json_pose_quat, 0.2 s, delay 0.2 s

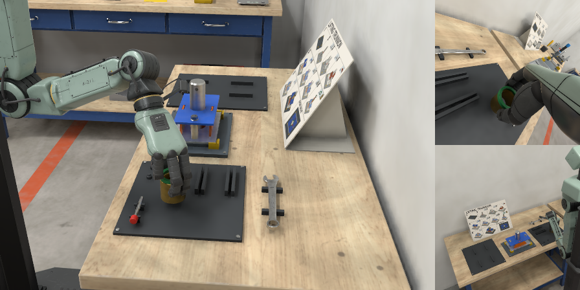R 459 -159 917, 1 -2 -100, 52 -85 2, 47, tips 20 22 149, 31 88 150, 7 87 150, -13 50 71. Base. Camera 643 -1076 1512, -8 88 -47, 100 10 1
{"arm": {"position": [0.459, -0.159, 0.917], "rotation": [0.009, 0.963, 0.270, 0.002], "gripper": 0.047, "thumb": [0.020, 0.022, 0.149], "index": [0.031, 0.088, 0.150], "middle": [0.007, 0.087, 0.150], "ring": [-0.013, 0.050, 0.071]}, "base": [0.000, 0.000, 0.000]}

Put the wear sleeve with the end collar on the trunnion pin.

{"arm": {"position": [0.460, -0.159, 0.924], "gripper": 0.032, "thumb": [0.022, 0.047, 0.143], "index": [0.030, 0.076, 0.148], "middle": [0.007, 0.075, 0.146], "ring": [-0.013, 0.050, 0.068]}}
